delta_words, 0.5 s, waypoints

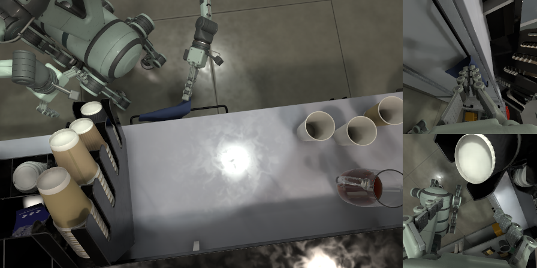R -392 894 246, 0 100 0, -61 0 -79, 116. L -51 1052 296, -28 29 -91, -21 -95 -24, 1. Camera 1786, 0 99 15, 100 0 0

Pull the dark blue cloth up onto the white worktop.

R right 0 tipaway 0 L right 15 up 54 near 22 tipaway 29 ccw 9 tipleft 15 close 1
